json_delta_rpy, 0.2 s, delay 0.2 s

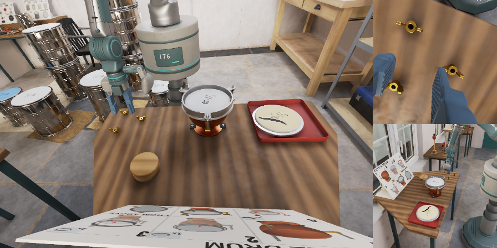R 494 -156 62, 0 0 -100, 4 100 0, 54. Base. Camera 1077 107 476, -75 -5 -66, 2 99 -10

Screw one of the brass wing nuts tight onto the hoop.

{"arm": {"position": {"x": 1.0, "y": 19.1, "z": -1.2}, "rotation": {"roll": -0.1, "pitch": 0.5, "yaw": -2.3}}}
